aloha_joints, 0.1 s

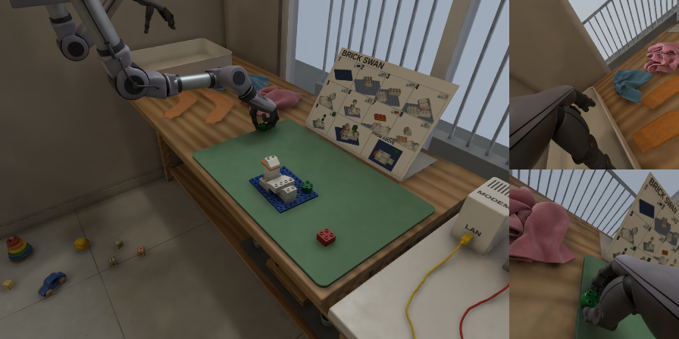R joints 8 0 76 -16 -49 27, 526 -310 29, 0 0 -100, 94 -35 0, 25, tips 15 25 124, 22 65 125, 5 64 125, -11 40 63, -27 38 57. L joints -1 3 135 3 -97 3, 414 279 262, 0 0 -100, -100 0 0, 96, tips 15 12 123, 26 -105 124, 5 -106 125, -16 -106 122, -40 -102 103. Torso joints 545. Base. Camera -115 -1176 631, 46 66 -60, 82 -57 -1
[-0.017, 0.059, 2.355, 0.046, -1.692, 0.045, 1.00, 0.015, 0.012, 0.123, 0.026, -0.105, 0.124, 0.005, -0.106, 0.125, -0.016, -0.106, 0.122, -0.040, -0.102, 0.103, 0.136, 0.009, 1.326, -0.273, -0.864, 0.472, 0.26, 0.015, 0.025, 0.124, 0.022, 0.065, 0.125, 0.005, 0.064, 0.125, -0.011, 0.040, 0.063, -0.027, 0.038, 0.057, 0.545, 0.000, 0.000, 0.000]

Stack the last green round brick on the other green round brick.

[-0.016, 0.059, 2.355, 0.045, -1.692, 0.045, 1.00, 0.015, 0.012, 0.123, 0.026, -0.105, 0.124, 0.005, -0.106, 0.125, -0.016, -0.106, 0.122, -0.040, -0.102, 0.103, 0.137, 0.010, 1.338, -0.268, -0.877, 0.467, 0.10, 0.017, 0.041, 0.120, 0.021, 0.055, 0.122, 0.005, 0.056, 0.122, -0.011, 0.040, 0.060, -0.027, 0.038, 0.055, 0.545, 0.000, 0.000, 0.000]
